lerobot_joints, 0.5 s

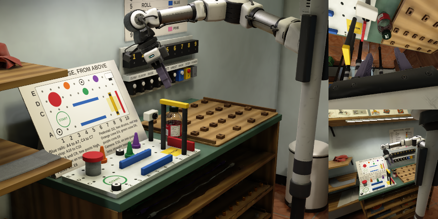R joints -4 105 -98 86 -61 107 30, 577 329 212, -24 -39 -89, 86 -51 -1, 54. Torso joints 652. Base. Camera -830 1109 568, 85 -46 -27, -48 -88 1
{"j1.pos": -4.0, "j2.pos": 105.0, "j3.pos": -97.6, "j4.pos": 86.2, "j5.pos": -60.5, "j6.pos": 107.4, "j7.pos": 30.5, "grip.pos": 49, "t1.pos": 652.3, "forward.pos": 0.0, "left.pos": 0.0, "turn_left.pos": 0.0}

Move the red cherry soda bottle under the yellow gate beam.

{"j1.pos": -8.4, "j2.pos": 106.4, "j3.pos": -108.4, "j4.pos": 82.0, "j5.pos": -59.8, "j6.pos": 105.3, "j7.pos": 19.7, "grip.pos": 49, "t1.pos": 653.1, "forward.pos": 0.0, "left.pos": 0.0, "turn_left.pos": 0.0}
